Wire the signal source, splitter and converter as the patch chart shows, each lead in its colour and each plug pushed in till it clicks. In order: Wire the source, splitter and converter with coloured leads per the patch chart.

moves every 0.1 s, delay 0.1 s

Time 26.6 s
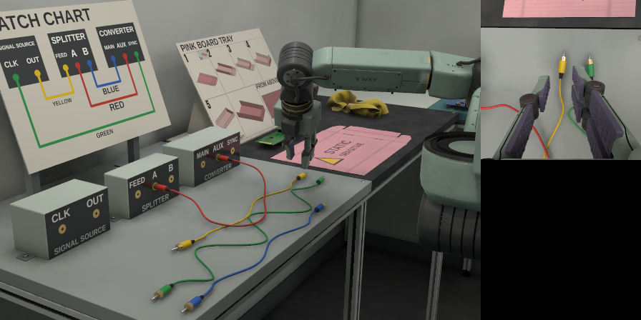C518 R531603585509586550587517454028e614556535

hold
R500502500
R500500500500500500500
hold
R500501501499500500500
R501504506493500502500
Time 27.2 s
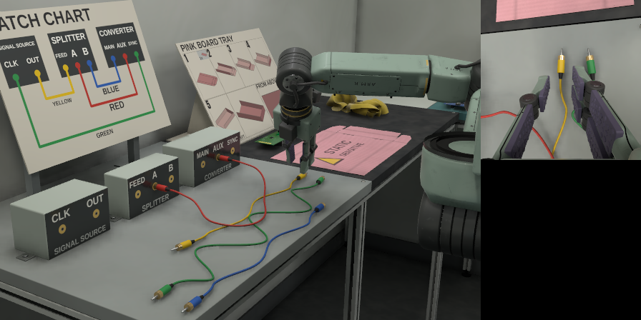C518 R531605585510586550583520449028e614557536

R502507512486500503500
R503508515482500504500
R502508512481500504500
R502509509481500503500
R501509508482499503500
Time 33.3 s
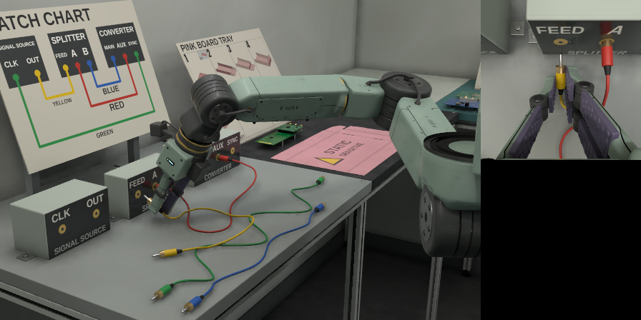C518 R462611534456586527553500585011e575565546

R499498501497500494500
R498495501493500488500
R497493501490500484500
R497493502489500483500
R497494502489500483500
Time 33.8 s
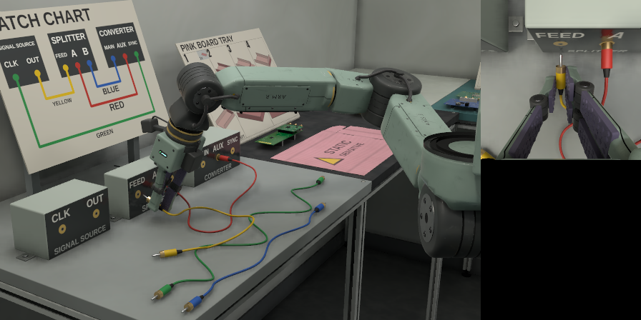C518 R461609534468593520553500585011e568563545

R496494502490500483500
R496494502491500484500
R496494503491500485500
R496496503494500490500
R496499502
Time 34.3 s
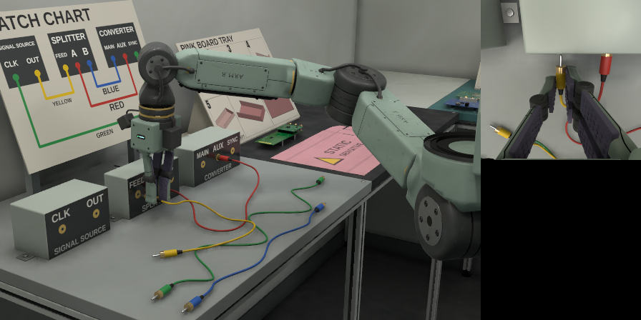C518 R460606535497600502553500585011e551561540

R496500502
R495500503
R493501504
R491500506
R491500506
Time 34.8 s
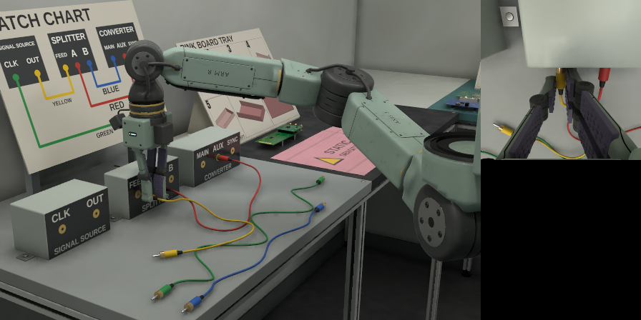C518 R458605537501600499553500585011e546561538

R491500506
hold
hold
hold
R499500501
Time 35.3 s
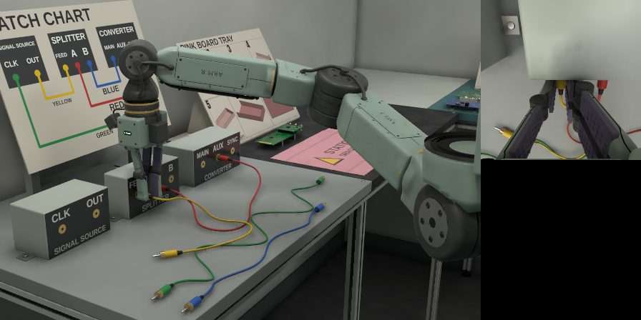C518 R456605538501600499553500585011e543561537

R501500499
R502500499
hold
hold
R501500499500500500517
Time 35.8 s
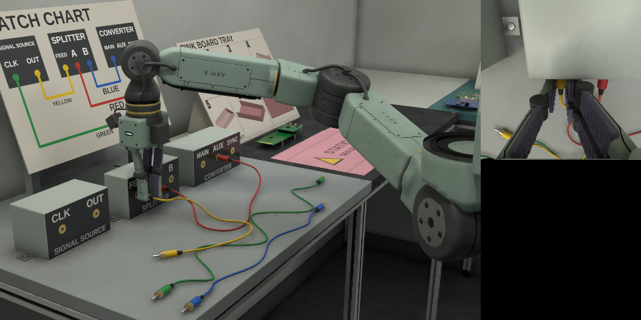C518 R456606538500600500553500585011e545561538

hold
hold
hold
hold
hold
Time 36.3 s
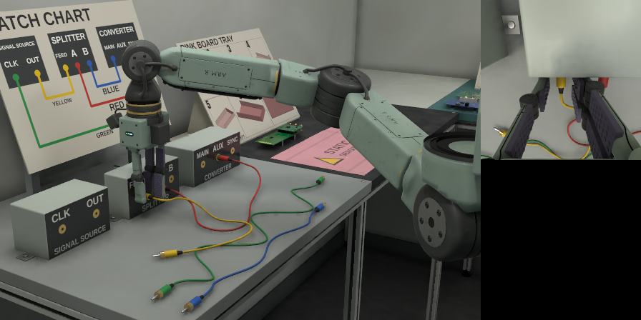C518 R456606537500600500553500585028e545561538

R501498500
R504492498501500502500
R508485495503498505500
R512483492506495509500
R513485490508491512500
R514488489509489514500
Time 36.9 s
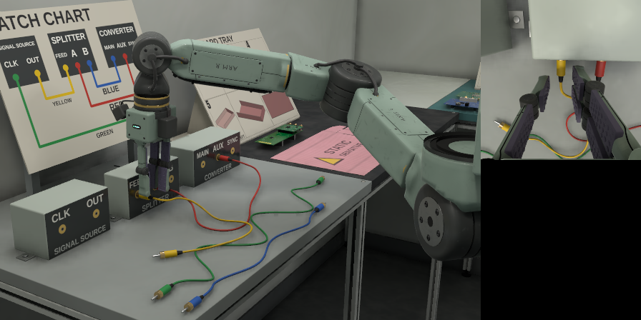C518 R459601536493600504550500586028e551558540

R514490488509489515500
R514492486508490515500e540506509
R515493483507489514500
R518494477505487512500
R521496471503484510500
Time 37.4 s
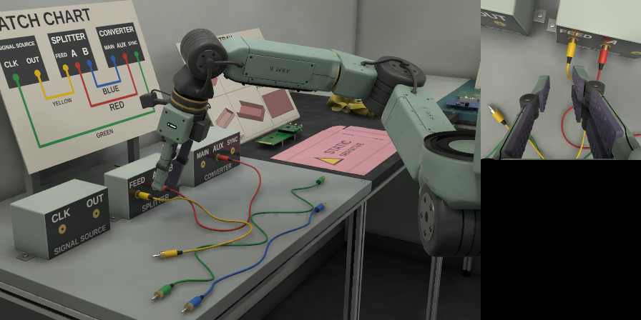C518 R466596529466593516533496594028e572558544

R522498464501482506500
R521500459500481501500
R519504456500480499500
R517509456501480499500
R512515462503480500500
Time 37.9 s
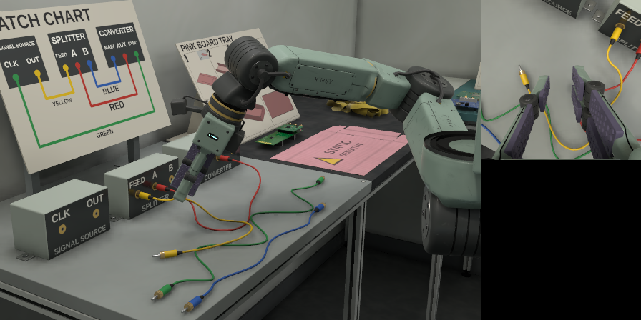C518 R477595510454588506503495600028e584564545

R507520469505481500500
R502520481505485500500
R499517492504489500500
R498510498502493500500
R499504500
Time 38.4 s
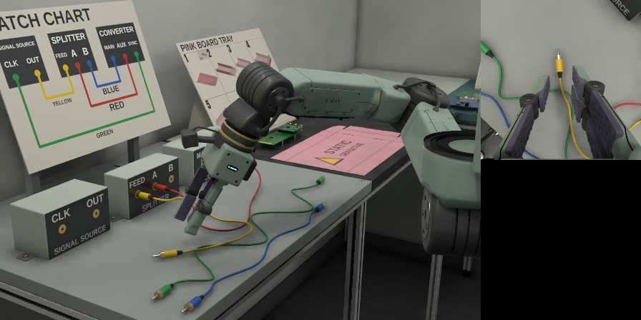C518 R480604497452588500475487596028e583569547

hold
hold
R494504500500500493500
R488507500500500486500
R485509499501500482500
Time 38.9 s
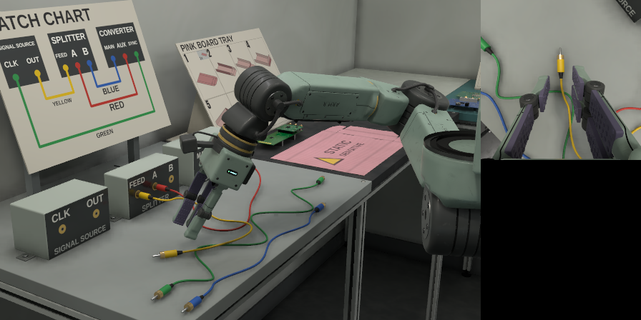C518 R479605497455589499472487595028e581569547

R488509499501500482500
R491510499501500482500
R492510500500500482500
R494510500500500483500
R496510500501500485500
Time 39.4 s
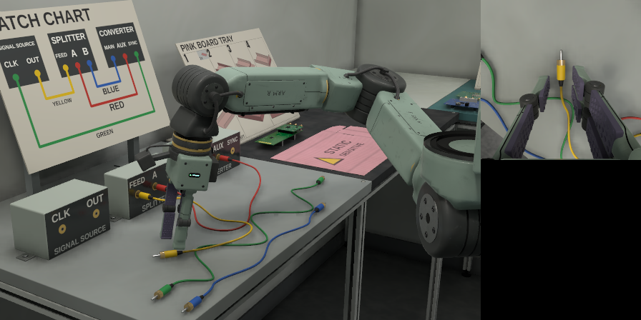C518 R473610497486599500469496595028e559561543

R498511500501499490500
R499511500
R500508500500500500500
hold
hold
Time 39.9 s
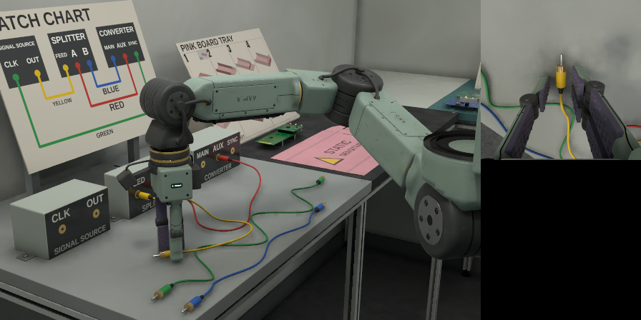C518 R472615497500600500468500595028e551561541

hold
R500500500500500500472
hold
hold
hold
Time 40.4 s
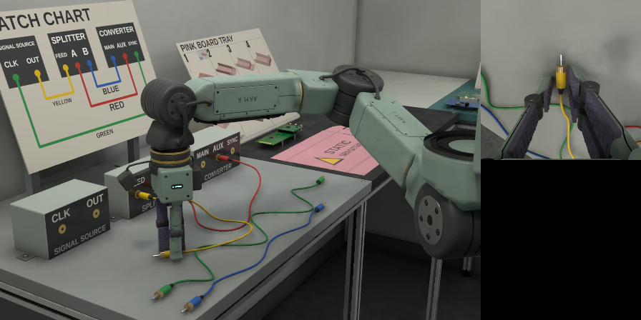C518 R472615497500600500468500595016e551561541

hold
hold
hold
hold
R500495500500501501500
R500485500501503502500
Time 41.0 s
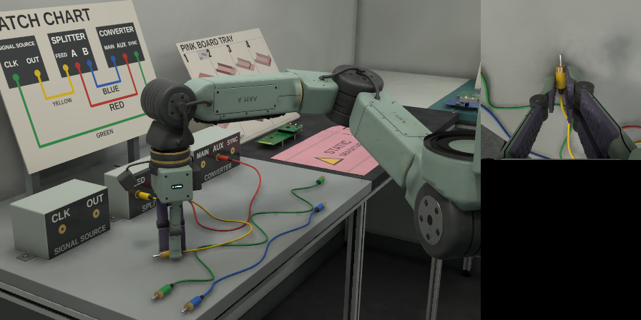C518 R472615497500600500468500595011e551561541

R499477501502506505500
R498475501503509510500
R497479501504511514500
R497482502505511516500
R496485502505510517500
